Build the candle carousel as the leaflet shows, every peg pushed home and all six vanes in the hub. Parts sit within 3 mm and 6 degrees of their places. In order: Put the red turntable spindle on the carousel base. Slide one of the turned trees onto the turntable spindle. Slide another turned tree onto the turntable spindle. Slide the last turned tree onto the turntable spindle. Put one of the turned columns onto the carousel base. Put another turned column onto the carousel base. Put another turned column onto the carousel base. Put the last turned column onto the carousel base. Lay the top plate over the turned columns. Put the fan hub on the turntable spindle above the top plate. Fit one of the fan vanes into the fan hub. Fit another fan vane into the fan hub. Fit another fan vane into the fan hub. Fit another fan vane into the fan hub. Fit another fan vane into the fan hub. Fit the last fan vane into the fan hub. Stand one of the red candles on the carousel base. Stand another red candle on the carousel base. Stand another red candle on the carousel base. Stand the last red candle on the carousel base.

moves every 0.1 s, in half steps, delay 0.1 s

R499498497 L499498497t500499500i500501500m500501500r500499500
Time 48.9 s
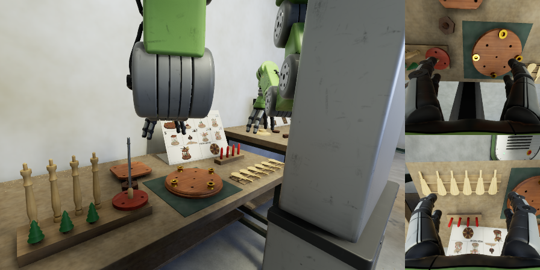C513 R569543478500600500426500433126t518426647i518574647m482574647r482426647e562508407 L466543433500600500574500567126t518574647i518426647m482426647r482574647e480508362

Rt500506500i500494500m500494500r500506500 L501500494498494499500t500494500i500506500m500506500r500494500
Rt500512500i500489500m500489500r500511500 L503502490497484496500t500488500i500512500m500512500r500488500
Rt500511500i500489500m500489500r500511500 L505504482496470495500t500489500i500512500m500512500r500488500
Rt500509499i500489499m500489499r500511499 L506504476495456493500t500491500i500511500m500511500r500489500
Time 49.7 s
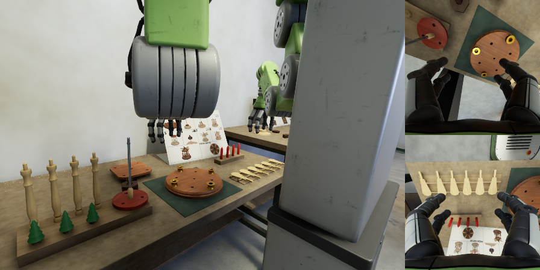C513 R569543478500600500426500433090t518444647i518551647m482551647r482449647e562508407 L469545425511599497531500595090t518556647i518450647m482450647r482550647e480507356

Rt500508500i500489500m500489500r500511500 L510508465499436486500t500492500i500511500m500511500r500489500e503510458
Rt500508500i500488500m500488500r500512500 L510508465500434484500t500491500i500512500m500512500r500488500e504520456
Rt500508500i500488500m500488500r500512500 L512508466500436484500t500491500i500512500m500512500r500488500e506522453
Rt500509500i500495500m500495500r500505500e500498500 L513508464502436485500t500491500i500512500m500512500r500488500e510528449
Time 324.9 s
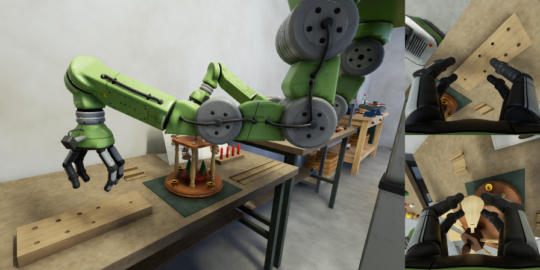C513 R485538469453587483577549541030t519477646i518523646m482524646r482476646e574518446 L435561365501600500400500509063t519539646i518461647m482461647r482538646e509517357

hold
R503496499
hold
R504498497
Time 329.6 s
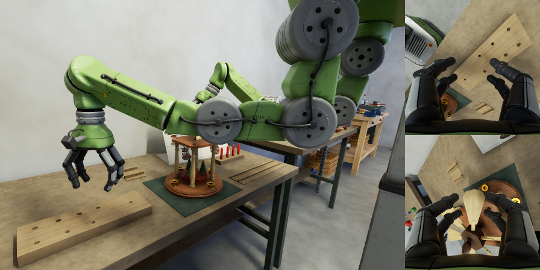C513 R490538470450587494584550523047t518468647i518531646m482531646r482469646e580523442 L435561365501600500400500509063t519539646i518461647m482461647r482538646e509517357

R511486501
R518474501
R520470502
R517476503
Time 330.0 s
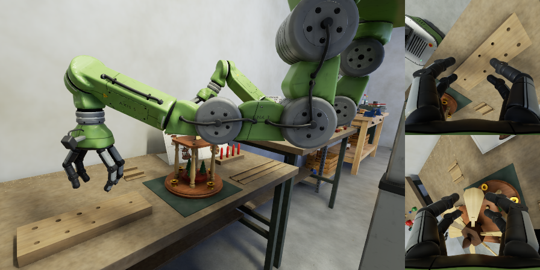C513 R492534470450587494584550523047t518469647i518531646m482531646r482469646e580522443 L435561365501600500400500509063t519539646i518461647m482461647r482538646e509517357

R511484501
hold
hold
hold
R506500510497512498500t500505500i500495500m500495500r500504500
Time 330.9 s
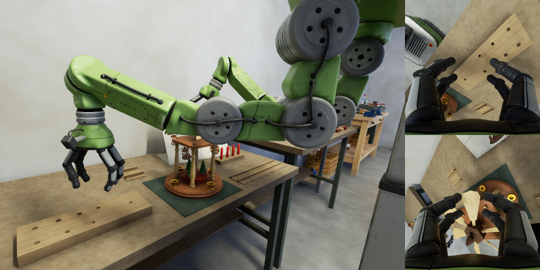C513 R494533475453588498588547507038t518473647i518527646m482527646r482472646e580520444 L435561365500600500400500509063t519539646i518461647m482461647r482538646e509517357

R525518549483570490500
R528524543481570494500t500503499i500496499m500496499r500504499
R531528538480570495500t501500500i500499500m500499500r500501500
R533532535480570498500t500499500
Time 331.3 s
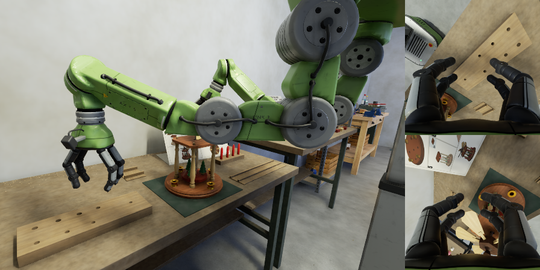C513 R500537486460591508580539454028t518478646i518522646m482522646r482477646e580522446 L435561365501600500400500509063t519539646i518461647m482461647r482538646e509517357

R536538534481570501500r500500501
R543544533479570504500
R545546530480570507500
R544546524482570508500
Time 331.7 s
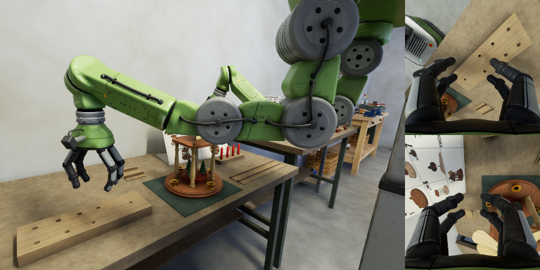C513 R507546493465593513546530416030t518477646i518523646m482523646r482477646e585529446 L435561365501600500400500509063t519539646i518461647m482461647r482538646e509517357

R539540520482570511500
R539538517486570513500
R540540515487570515500
R541542514488570516500
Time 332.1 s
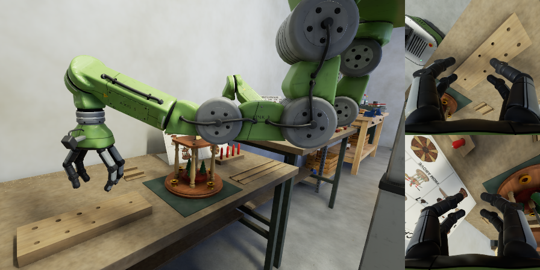C513 R515554497465592521498521402030t518477646i518523646m482523646r482477646e591537443 L435561365501600500400500509063t519539646i518461647m482461647r482538646e509517357

R542542512490570517500
R542544512494570519500
R543544513495572520500
R542546510498572520500
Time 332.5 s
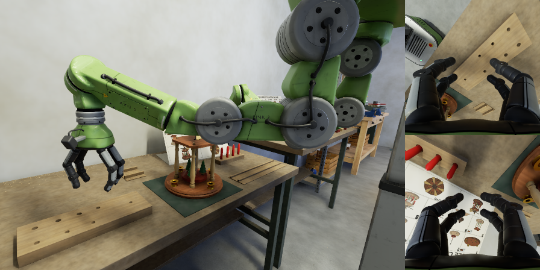C513 R523563500466588532449512415030t518477646i518523646m482523646r482477646e600545437 L435561365501600500400500509063t519539646i518461647m482461647r482538646e509517357

R540544511501570519500
R534542510504564518500
R527536513506558517500
R520538513505544512500
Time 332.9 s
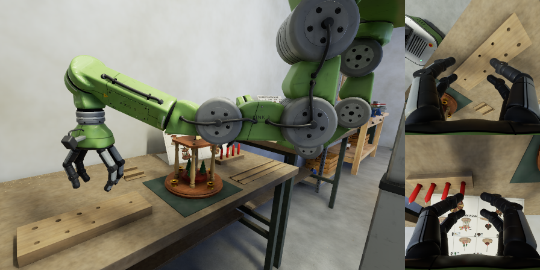C513 R531572503474584548415503448030t518477646i518523646m482523646r482477646e606550431 L435561365501600500400500509063t519539646i518461647m482461647r482538646e509517357

R514540517502526508500
R505544524503512504500
R500546528
R496538523
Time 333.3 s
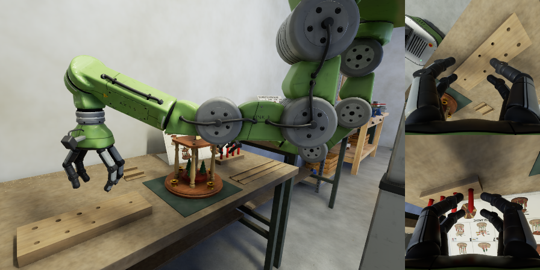C513 R533581507479582554407500463030t518477646i518523646m482523646r482477646e606551431 L435561365500600500400500509063t519539646i518461647m482461647r482538646e509517357

R496526516
R500512509
hold
R503498499499500502500
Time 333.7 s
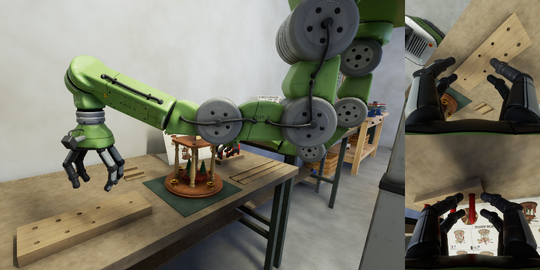C513 R532586510479582554407500463030t518477646i518523646m482523646r482477646e606551432 L435561366500600500400500509063t519539646i518461647m482461647r482538646e509517357

hold
hold
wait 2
R500498500
hold
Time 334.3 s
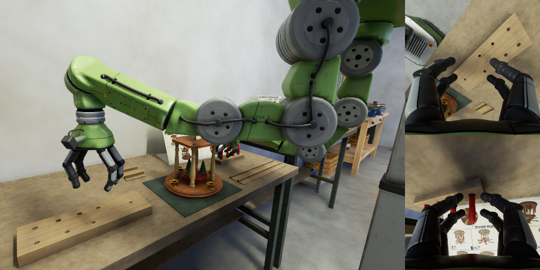C513 R532586510478582553407499463030t518477646i518523646m482523646r482477646e606551432 L435561365501600500400500509063t519539646i518461647m482461647r482538646e509517357

hold
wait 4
R503498502t500505500i500496500m500496500r500505500
R503496504
Ri500496500m500496500r500505500
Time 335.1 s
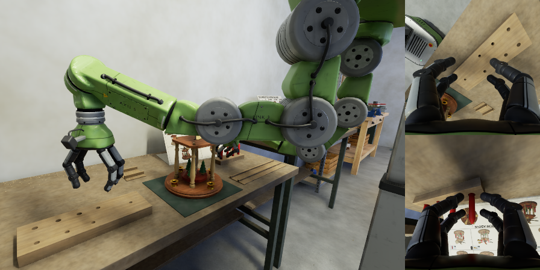C513 R532585510478582553407499463024t518480646i518520646m482520646r482480647e606551432 L435561365500600500400500509063t519539646i518461647m482461647r482538646e509517357

Rt500505500i500496500m500496500r500505500
R504498500i500496500m500496500r500505500
Rt500504500i500496500m500496500r500505500
Rt500505500i500496500m500496500r500505500
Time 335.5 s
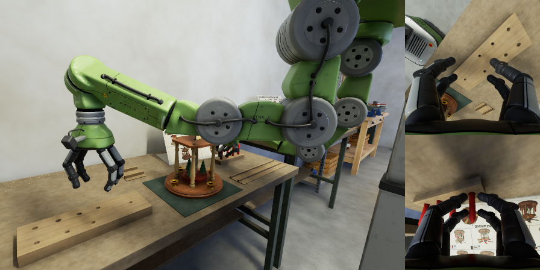C513 R532585511478582553407499463016t518485646i518516646m482517646r482485647e605551432 L435561365501600500400500509063t519539646i518461647m482461647r482538646e509517357

Ri500496500m500496500r500505500
Rt500504500i500496500m500499500r500502500
Rt500505500i500496500m500501500r500500499
Ri500496500r500500499
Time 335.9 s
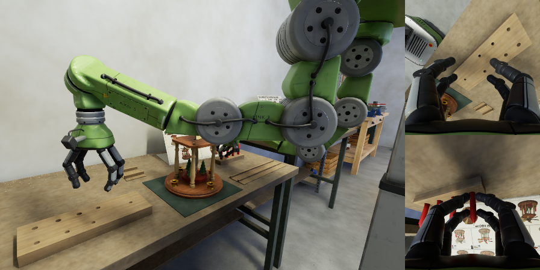C513 R532585511478582553407499463005t518490646i518511646m482515647r482487647e606551432 L435561365500600500400500509063t519539646i518461647m482461647r482538646e509517357

R503498499t500505500i500495500
R503484499t500504500i500495500
R503470499i500495500
R502456501t500502499i500497499m500496499r500503499
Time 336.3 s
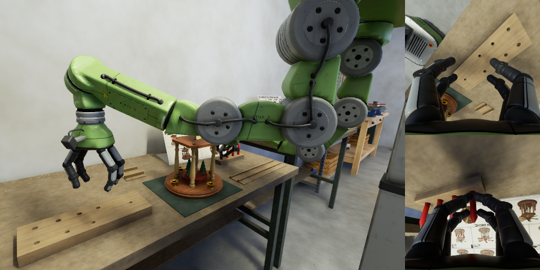C513 R532582510478582553407499463000t518494647i518508647m482516647r482487646e605551432 L435561365501600500400500509063t519539646i518461647m482461647r482538646e509517357

R502454501t500503498i500495497m500494498r500505498
R502460501i500496497
R503472499t500504498i500495497m500494498r500506498
R503484499i500495498
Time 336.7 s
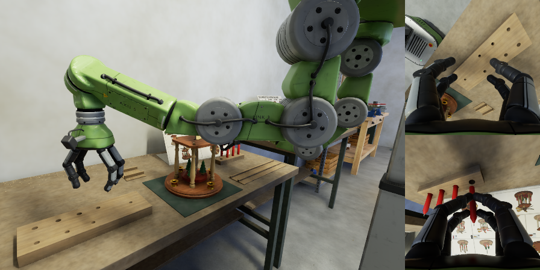C513 R532575510478582553407499463000t518495646i518507646m482515646r482488646e604550434 L435561365501600500400500509063t519539646i518461647m482461647r482538646e509517357

hold
Rr500505499
hold
hold
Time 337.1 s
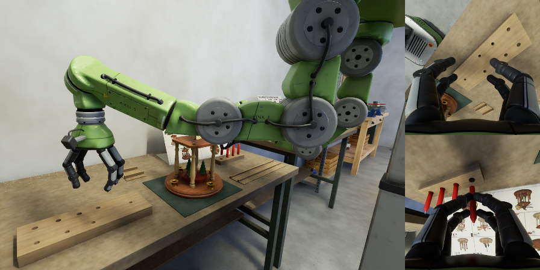C513 R532574510478582553407499463000t518495646i518507646m482514646r482488647e603549434 L435561365500600500400500509063t519539646i518461647m482461647r482538646e509517357

hold
Rt500503499
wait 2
R505494482500496500500i500496498
R509490464500492500500
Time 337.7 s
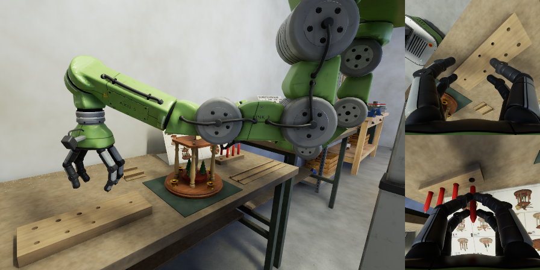C513 R532574510478582553407499463000t518495646i518507646m482514646r482488647e603549434 L435561365501600500400500509063t519539646i518461647m482461647r482538646e509517357

R513488436500488500500
R514486414500486500500
R512486397500480500500
R509488390500478500500
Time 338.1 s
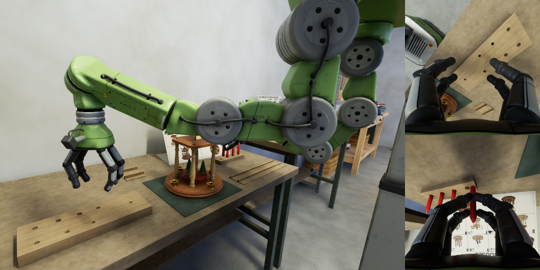C513 R534571493473582551412500453000t518495646i518508646m482514646r482488647e612551426 L435561365501600500400501509063t519539646i518461647m482461647r482538646e509517357

R507492389500474500500t500502498
R504494390498474499500
R504496390498474499500t500502499
R503496389498474499500
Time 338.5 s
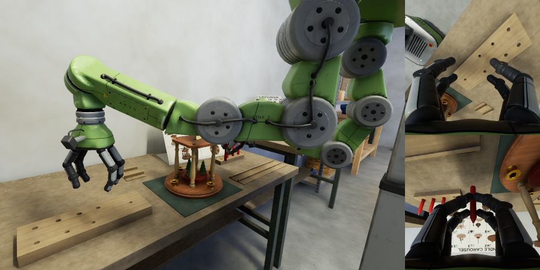C513 R534570473465582546420500440000t518495646i518507646m482514646r482488647e619552420 L435561365501600500400501509063t519539646i518461647m482461647r482538646e509517357

R501496388500474500500
R496496388499474502500
R491498389497474501500
R483500392498474499500
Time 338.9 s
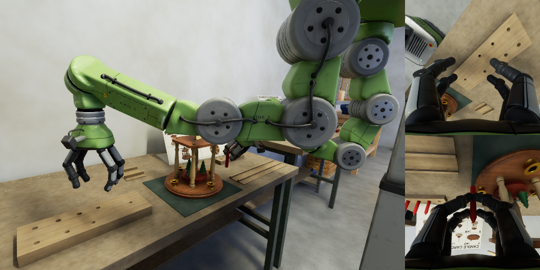C513 R532569448457582539433500425000t518495646i518507646m482514646r482488647e628552418 L435561365501600500400500509063t519539646i518461647m482461647r482538646e509517357

R472502395498476499500
R462504401498478499500
R459506413497480501500
R459506431499482502500
